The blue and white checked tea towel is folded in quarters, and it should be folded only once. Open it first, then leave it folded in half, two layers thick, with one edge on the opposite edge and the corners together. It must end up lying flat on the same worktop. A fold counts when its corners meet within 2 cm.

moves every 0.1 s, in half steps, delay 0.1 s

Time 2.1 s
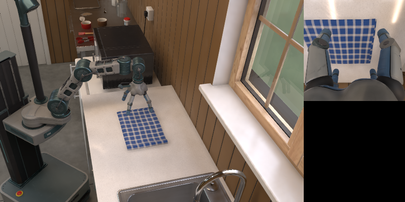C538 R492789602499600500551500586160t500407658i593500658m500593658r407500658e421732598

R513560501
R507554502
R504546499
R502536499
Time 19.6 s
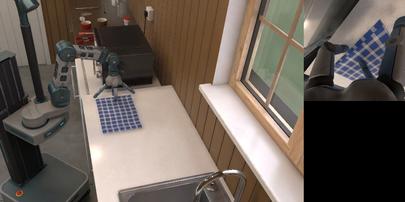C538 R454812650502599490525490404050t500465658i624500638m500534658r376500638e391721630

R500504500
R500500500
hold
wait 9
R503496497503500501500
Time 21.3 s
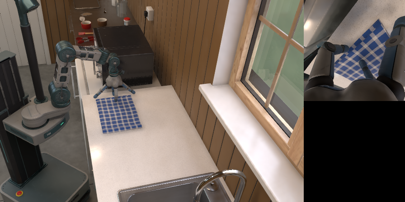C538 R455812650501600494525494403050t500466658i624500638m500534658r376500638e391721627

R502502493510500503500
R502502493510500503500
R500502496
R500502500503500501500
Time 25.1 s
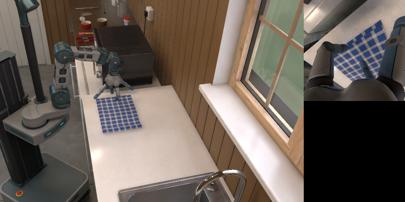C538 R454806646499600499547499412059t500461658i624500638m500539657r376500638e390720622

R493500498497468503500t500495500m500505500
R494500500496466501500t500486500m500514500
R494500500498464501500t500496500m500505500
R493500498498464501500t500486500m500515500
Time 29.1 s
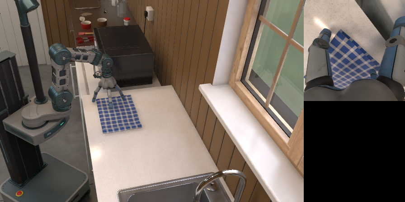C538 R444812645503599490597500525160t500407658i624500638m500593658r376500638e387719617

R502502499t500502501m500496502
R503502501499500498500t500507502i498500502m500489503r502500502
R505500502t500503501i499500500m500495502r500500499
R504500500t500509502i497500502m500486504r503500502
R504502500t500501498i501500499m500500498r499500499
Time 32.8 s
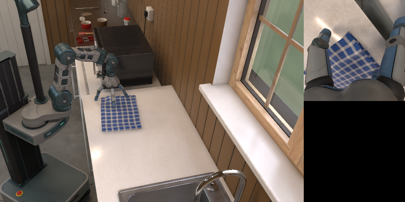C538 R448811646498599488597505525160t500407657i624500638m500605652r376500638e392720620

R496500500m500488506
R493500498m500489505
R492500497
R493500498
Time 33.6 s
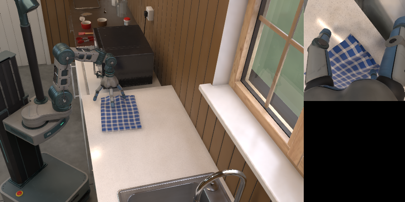C538 R446811646498599488597505525160t500406657i624500638m500594657r376500638e391720619

hold
Rm500498501
hold
Rm500498501
hold
R499494498m500498501
R500486500
R500478500
R499474503t500505500m500496499
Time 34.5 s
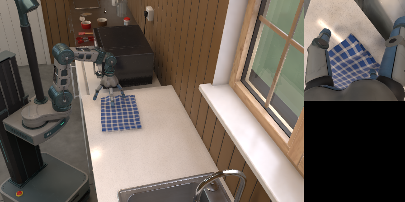C538 R446809646497599488597505525160t500406657i624500638m500592658r376500638e390720619

R501478504500498500500
R504484505500496500500t500505500m500492499
R506492504500494500500t500505500m500496500
R506498504499494498500t500511500m500490500
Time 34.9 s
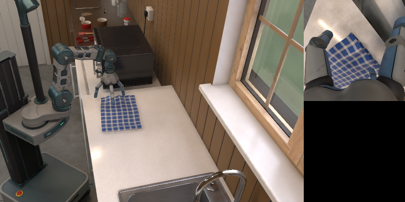C538 R447805647498599488596505527155t500412658i624500638m500586658r376500638e389720619

R508500505501494497500t500505501m500494502
R507500508501494497500t500511502i497500503m500482503r503500503
R507500508501494497500t500504499i500500499m500497499r500500499
R507500508501494497500t500509499m500493498
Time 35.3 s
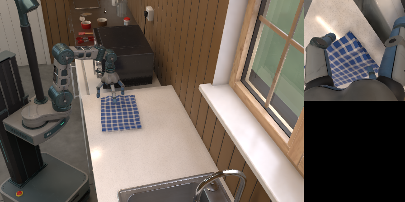C538 R448805648500599489595504531132t500423659i623500639m500574660r377500639e390720619

R509500507502494499500t500508499m500496498
R509500507502494499500t500503500m500495500r500500499
R507504508499494498500t500513500i497500502m500480500r503500503
R507510508499494498500t500504500i499500500m500494500r501500500
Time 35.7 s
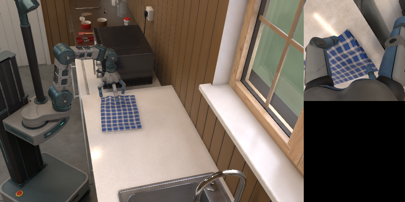C538 R450805650502599489593502536115t500432658i623500639m500566658r377500639e391720620

R505516507501494497500t500514499i497500503m500481498r505500504
R504520505t500496499i502500498m500507499r498500498
R503516503501496497500t500495500r498500498
R503512503t500492500
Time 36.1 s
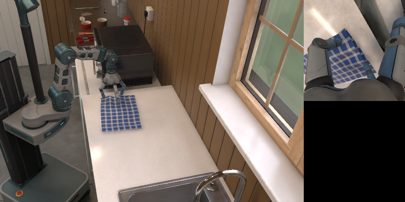C538 R451809651503599490592501539101t500438657i623500639m500558657r378500640e392721621

R503506501500498500500m500506500
hold
hold
hold
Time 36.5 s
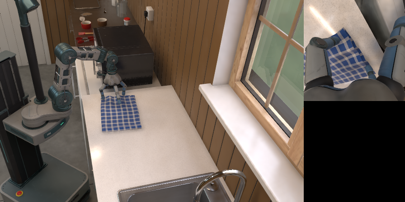C538 R452810651503599490592501540115t500433657i624500638m500567657r376500638e393721622

R500502500
R500504500
R500508500
R498510501501498497500
R498508501
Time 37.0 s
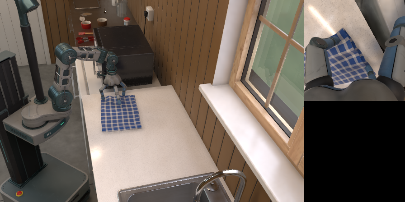C538 R452812651504599490591500541115t500433657i624500638m500567657r376500638e393721622

R497504499
R500502500
hold
hold
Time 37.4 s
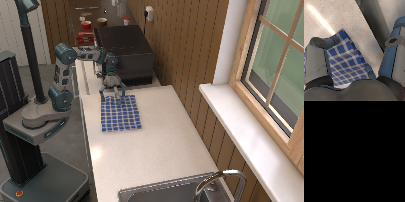C538 R452812651505599490591500541115t500433657i624500638m500567657r376500638e393721621

hold
R500502500
hold
R499504498
hold
R499504498
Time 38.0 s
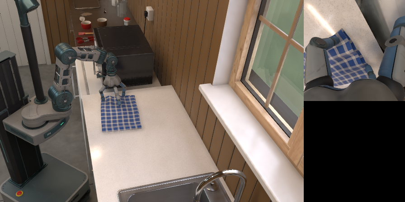C538 R452813651505599490591500541115t500433657i624500638m500567657r376500638e393721622

hold
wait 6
R502502499501500502500t500499501
R499504498t500496501m500503500
R497504497t500495500
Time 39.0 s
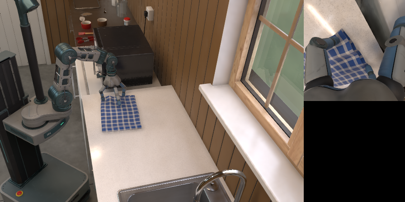C538 R452813651504599490591501541115t500433657i624500638m500567657r376500638e394721622

R495504498t500493500m500507500
R495504498t500493499m500506500
R492502497t500491500m500509500
R492504497m500508500
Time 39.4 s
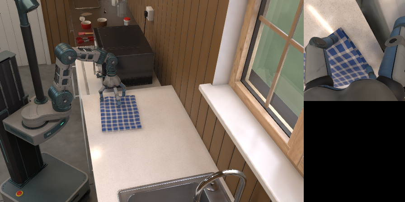C538 R451813651504599491591501541127t500426658i624500638m500572657r376500638e393721621

R492504497t500492499m500510499
R495502498t500495499m500508499
R495502498498500501500t500493499m500510499
R494502496t500499500
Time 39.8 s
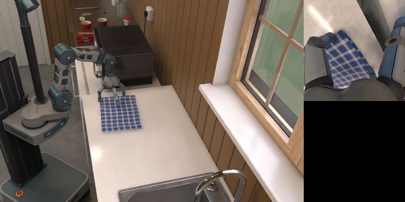C538 R450813650504599491591500541144t500418657i624500638m500581657r376500638e392720620

R492502497t500500501m500508499
R494502496m500505500
R495502498m500502500
hold
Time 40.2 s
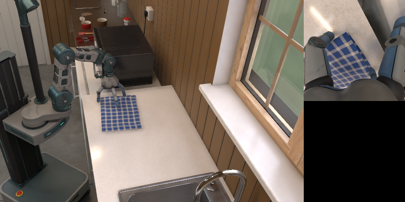C538 R448813649504599490591500541155t500416658i624500638m500590656r376500638e391720620

R500502500m500497501
Rm500496501
Rm500494501
Rm500494502
R500496500m500493502
R500488500
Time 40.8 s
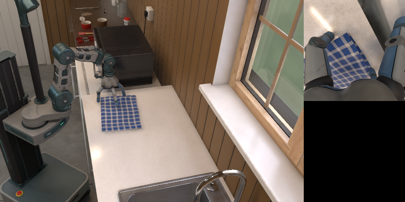C538 R448813649504599490591500541153t500416658i624500638m500588657r376500638e390720620

R500478500m500494501
R500474500t500504500m500494500
R498476501m500497500
R499482503t500509499m500492499
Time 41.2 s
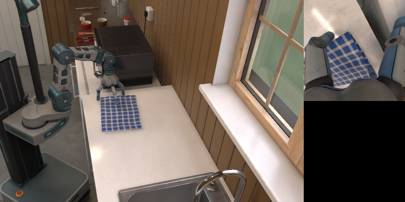C538 R448809649504599490591501541142t500418658i624500638m500580658r376500638e389720619

R500490504500498500500t500511499m500490499
R500498504t500511500m500490500
R500500504500498500500t500513500m500489500
R500500504t500504500m500496500
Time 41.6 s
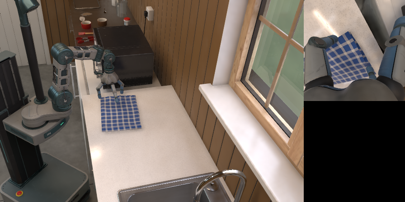C538 R448807650504599490591501542120t500431657i624500638m500570658r376500638e389720619

R500500504500498500500t500511500i498500502m500483500r504500503
R500502504t500509500i500500499m500492500r499500500
R500504504501498502500t500511500m500489500
R500506504t500510499i499500500m500487498r500500501
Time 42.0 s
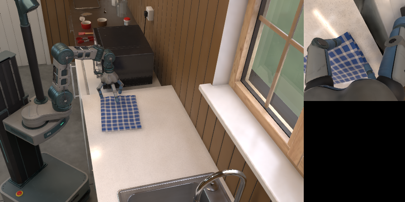C538 R448807651504599490590501543096t500443657i623500639m500558658r377500639e390720620

R500510504500498500500t500503500i500500499m500496500r500500499
R500514504t500508499i498500502m500488498r501500501
R499512503500498500500t500498501i501500499m500503501r499500499
R498510501
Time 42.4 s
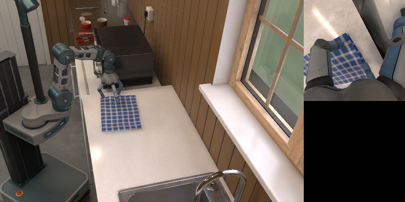C538 R448810652503599490590501544077t500451657i623500639m500547657r377500639e390720621

Rm500506501
Rt500498500m500503500
hold
hold
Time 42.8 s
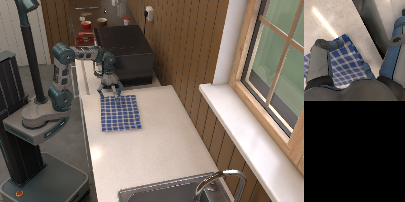C538 R448811652503599490590501544087t500447658i624500638m500553658r376500638e390720621

hold
R500502500
R502504499
R502506499502500499500
R502508499
R500508500
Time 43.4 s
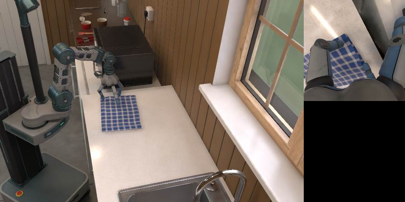C538 R448812652504600491590501544087t500447658i624500638m500553658r376500638e391720621

R500506500
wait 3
R500502500
hold
R500504500
hold
hold
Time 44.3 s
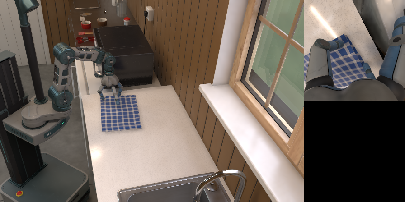C538 R448813652503600491590501544087t500447657i624500638m500553658r376500638e391720621

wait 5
R502502499498500501500
hold
R500504500
hold
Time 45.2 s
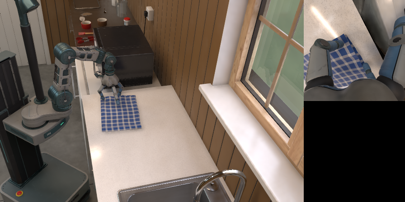C538 R448813652503599490590502544087t500447657i624500638m500553657r376500638e392720621

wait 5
Rt500498500m500503500
R497502499
R497502497t500495500m500506500
R495504498m500506500
R495504498t500493500m500508500
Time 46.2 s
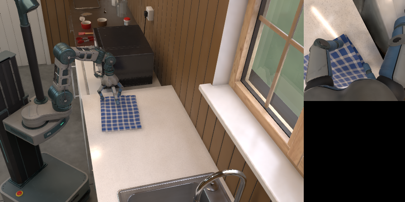C538 R448813652503599490590502544092t500444657i624500638m500556657r376500638e391720621

R495502498m500507500
R495502498t500493500m500508500
R495504498t500494500m500507500
R497504497t500493500m500508500
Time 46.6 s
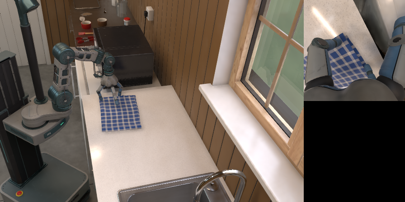C538 R447813652503599490590502544103t500439657i624500638m500561657r376500638e390720620

R497504497
R495504498t500495500m500508500
R495502498
R495504498t500495500m500508500
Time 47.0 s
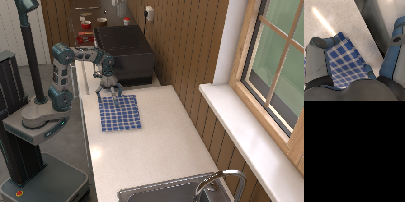C538 R446813651503599490590501544114t500433657i624500638m500566657r376500638e390720620

R497504497t500497500
R497502497t500500501m500501501
Rt500507500i499500501m500490501r501500501
Rt500514500i497500503m500478500r504500503
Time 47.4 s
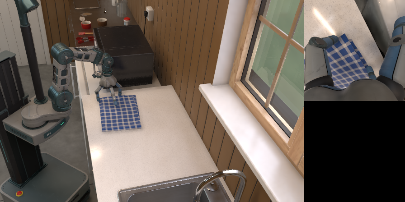C538 R445813651504599490590501544124t500429658i624500638m500572657r376500638e389720619

Rt500502500i500500501m500494501r500500499
Rt500510499i497500503m500482499r502500502
Rt500514498i493500505m500479497r507500505
Rt500512499m500484498r507500505
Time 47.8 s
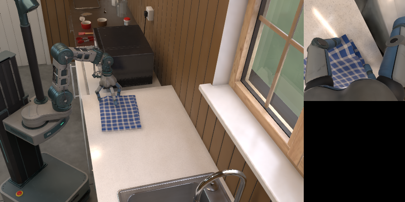C538 R445813651504599490590501544104t500438658i623500640m500560658r378500639e389720619

Rt500508500i493500505m500490499r507500505
Rt500507500i493500505m500494500r507500505
R500502500t500505500i494500504m500497501
Ri495500503
